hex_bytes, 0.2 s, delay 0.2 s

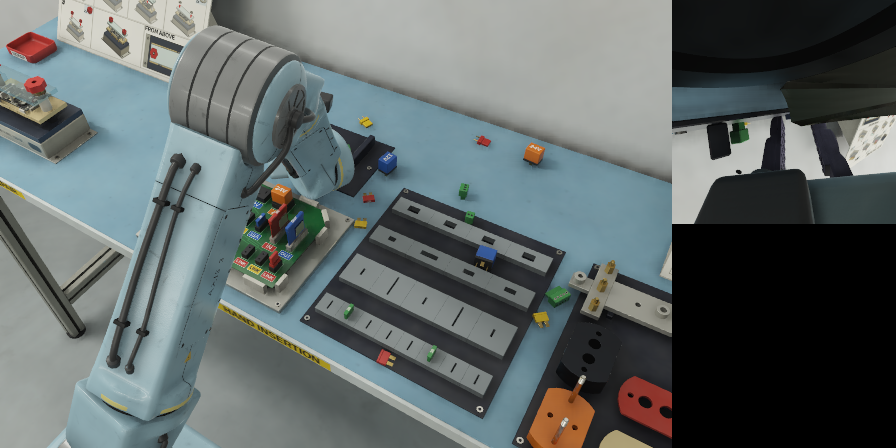R -65 689 773, -8 64 77, -99 0 -10, 26. Camera 703, -3 74 67, 100 5 0

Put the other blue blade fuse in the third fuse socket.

801807800800800800FE9
